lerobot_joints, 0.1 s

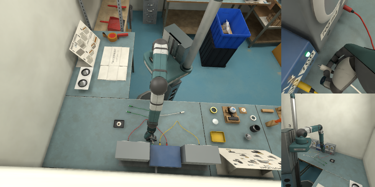R joints -52 75 94 -5 99, 356 435 33, -28 61 -74, 65 -44 -61, 1, tips 18 34 106, 19 56 108, 7 45 62. Torso joints 859. Base. Camera 563 559 1267, -25 -40 -88, -85 52 1
{"j1.pos": -52.4, "j2.pos": 74.9, "j3.pos": 94.3, "j4.pos": -5.3, "j5.pos": 99.0, "grip.pos": 1, "thumb_x.pos": 17.7, "thumb_y.pos": 34.4, "thumb_z.pos": 106.0, "index_x.pos": 18.6, "index_y.pos": 56.2, "index_z.pos": 107.9, "middle_x.pos": 6.7, "middle_y.pos": 44.8, "middle_z.pos": 62.1, "t1.pos": 858.5, "forward.pos": 0.0, "left.pos": 0.0, "turn_left.pos": 0.0}

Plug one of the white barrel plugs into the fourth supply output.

{"j1.pos": -52.4, "j2.pos": 74.9, "j3.pos": 94.3, "j4.pos": -5.3, "j5.pos": 99.0, "grip.pos": 0, "thumb_x.pos": 18.2, "thumb_y.pos": 42.0, "thumb_z.pos": 102.7, "index_x.pos": 19.2, "index_y.pos": 49.3, "index_z.pos": 104.6, "middle_x.pos": 6.6, "middle_y.pos": 44.7, "middle_z.pos": 62.0, "t1.pos": 858.5, "forward.pos": 0.1, "left.pos": 0.0, "turn_left.pos": 0.0}
